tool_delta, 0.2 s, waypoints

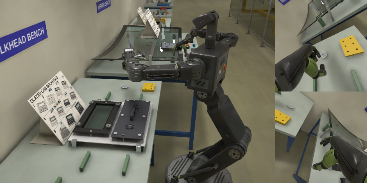R 342 649 2057, 0 100 0, -93 0 37, 81, tips 15 -1 125, 24 94 126, 7 95 125, -10 40 66, -21 40 59. L -62 689 1727, 1 100 1, 14 0 -99, 15, tips 17 -26 107, 17 -68 108, 7 -43 74, -10 -40 66, -22 -39 59. Base. Camera 846, -1 43 90, 100 1 0

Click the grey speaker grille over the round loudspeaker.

R500500500500500500499t500499500m500500500r500500500l500500500 L483448500500500487499t500500500i500499500m500500500r500500500l500499500 B500500500
